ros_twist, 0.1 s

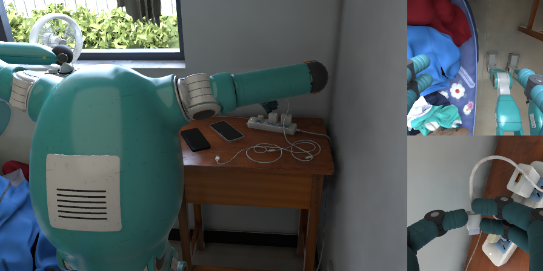R 566 -438 873, 71 -39 -58, -70 -30 -65, 7, tips 0 -16 130, 12 5 132, -12 12 131. L 369 276 892, 0 0 -100, 1 -100 0, 95, tips 0 57 146, 12 -56 146, -12 -56 146. Base. Camera -945 -409 1585, 86 14 -50, 13 -99 -5

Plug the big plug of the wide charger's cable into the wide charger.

right_twist: {linear: {x: -0.023, y: -0.071, z: -0.002}, angular: {x: -1.23, y: -0.09, z: 0.51}}
right_gripper: {position: 0.000}
right_thumb: {thumb_x: 0.000, thumb_y: 0.000, thumb_z: 0.000}
right_index: {index_x: 0.000, index_y: 0.000, index_z: 0.000}
right_middle: {middle_x: 0.000, middle_y: 0.000, middle_z: 0.000}
left_twist: {linear: {x: 0.000, y: 0.000, z: 0.000}, angular: {x: 0.00, y: 0.00, z: 0.00}}
left_gripper: {position: 0.096}
left_thumb: {thumb_x: 0.000, thumb_y: 0.000, thumb_z: 0.000}
left_index: {index_x: 0.000, index_y: 0.000, index_z: 0.000}
left_middle: {middle_x: 0.000, middle_y: 0.000, middle_z: 0.000}
cmd_vel: {linear: {x: 0.000, y: 0.000}, angular: {z: 0.00}}
